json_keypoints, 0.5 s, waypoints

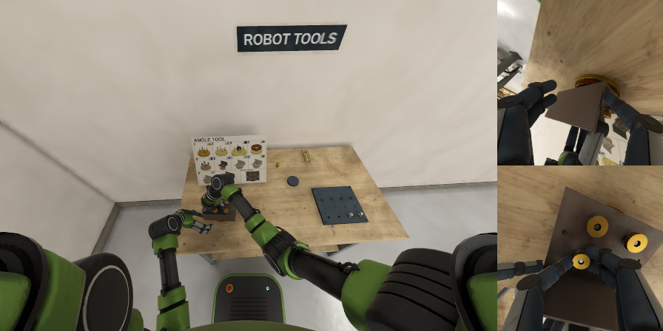R 455 175 71, 0 0 -100, 42 -91 0, 15, tips 0 -17 145, 12 16 146, -12 15 146. L 393 210 86, 17 -61 -77, 76 58 -29, 69, tips 0 44 145, 12 -42 146, -12 -42 146. Base. Head 0 52. Camera 108 2 887, 62 0 -78, 0 -100 0
{"right": {"points": [455.7, 175.0, 190.7, 448.0, 191.2, 70.7, 462.7, 159.0, 70.7], "thumb": [0.0, -17.1, 144.8], "index": [11.5, 15.8, 146.4], "middle": [-11.5, 15.1, 145.9]}, "left": {"points": [372.3, 283.5, 179.3, 426.9, 236.5, 73.4, 359.1, 184.3, 99.3], "thumb": [0.0, 44.3, 145.1], "index": [11.5, -42.3, 146.5], "middle": [-11.5, -42.3, 146.5]}, "base": [0.0, 0.0, 0.000], "head": [0.001, 0.901]}

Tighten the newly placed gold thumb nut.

{"right": {"points": [457.5, 175.8, 192.0, 460.1, 185.3, 71.9, 455.2, 165.2, 72.0], "thumb": [0.0, 1.8, 136.1], "index": [11.5, 1.5, 140.3], "middle": [-11.5, 2.1, 140.1]}, "left": {"points": [372.2, 283.3, 179.4, 426.9, 236.4, 73.5, 359.0, 184.1, 99.4], "index": [11.5, -42.7, 146.5], "middle": [-11.5, -42.7, 146.5]}, "base": [-0.1, 0.0, 0.000], "head": [-0.001, 0.901]}
